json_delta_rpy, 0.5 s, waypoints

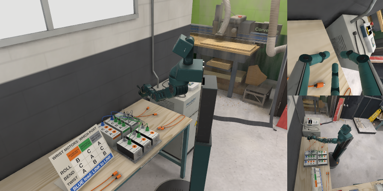R 436 -595 172, -14 -74 -65, -93 -12 34, 33, tips 0 -25 152, 21 12 153, -21 12 152. Base. Camera -25 1326 1252, 22 -85 -48, -97 -24 -2

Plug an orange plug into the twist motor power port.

{"arm": {"position": {"x": 0.2, "y": 0.1, "z": -117.7}, "thumb": {"thumb_x": 0.0, "thumb_y": -0.3, "thumb_z": -0.1}, "index": {"index_x": -0.1, "index_y": -0.2, "index_z": -0.7}, "middle": {"middle_x": 0.1, "middle_y": 0.2, "middle_z": 0.0}}, "base": {"forward": 0.1, "left": 0.0, "turn_left": 0.0}}
